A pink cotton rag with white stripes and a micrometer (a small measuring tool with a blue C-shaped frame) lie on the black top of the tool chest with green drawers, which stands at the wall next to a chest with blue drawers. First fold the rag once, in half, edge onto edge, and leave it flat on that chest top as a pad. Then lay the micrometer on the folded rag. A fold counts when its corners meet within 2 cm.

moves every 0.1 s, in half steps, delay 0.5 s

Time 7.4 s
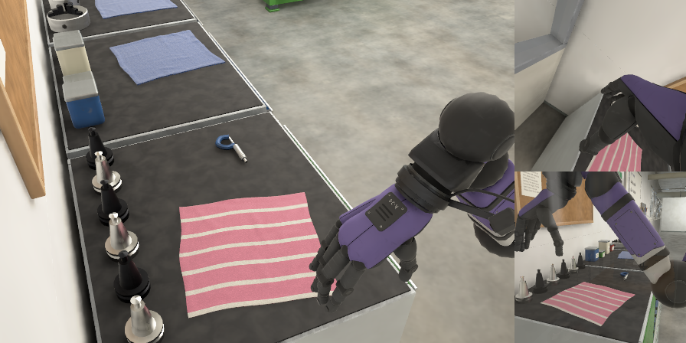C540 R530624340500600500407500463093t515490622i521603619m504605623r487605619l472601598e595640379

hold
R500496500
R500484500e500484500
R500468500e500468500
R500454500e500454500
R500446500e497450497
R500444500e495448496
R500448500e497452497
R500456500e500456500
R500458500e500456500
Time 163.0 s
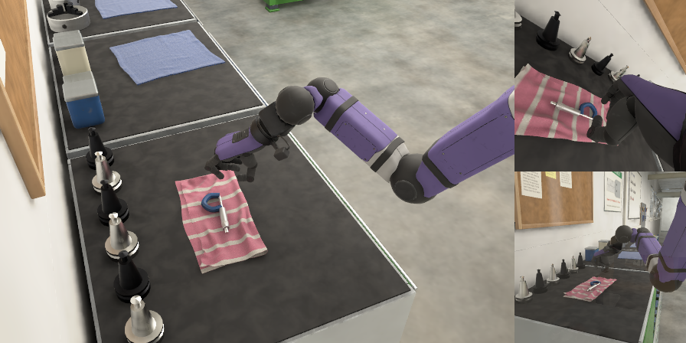C540 R482669449486599505402485510011t518526604i517569606m506536586r491532578l482532570e574653423

hold
hold
hold
hold
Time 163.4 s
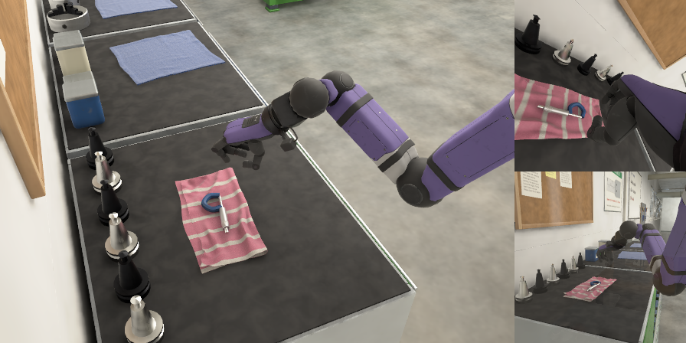C540 R484664451482598507403481516011t518526604i517569606m506536586r491532578l482532570e576654423

hold
hold
hold
hold
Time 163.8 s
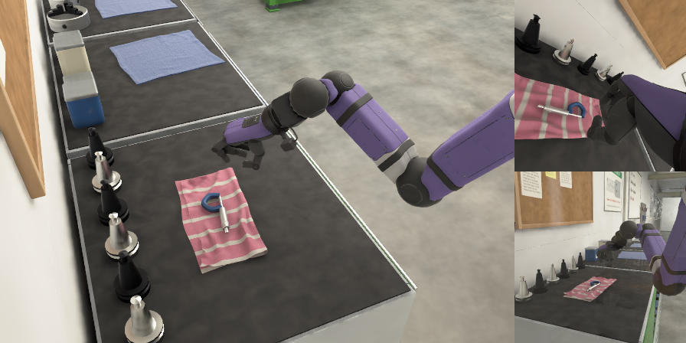C540 R484664451482598507403481516011t518526604i517569606m506536586r491532578l482532570e576654423

hold
hold
hold
hold
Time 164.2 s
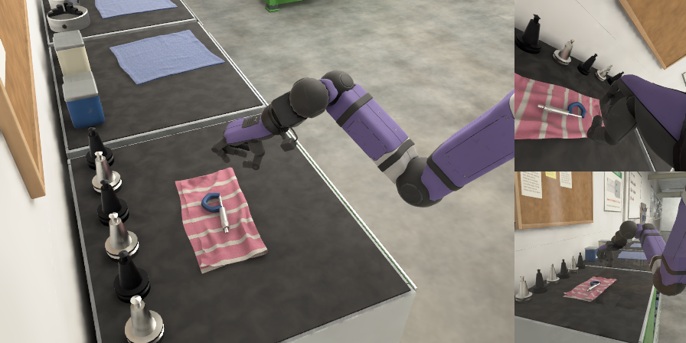C540 R484664451482598507403481516011t518526604i517569606m506536586r491532578l482532570e576654423

done
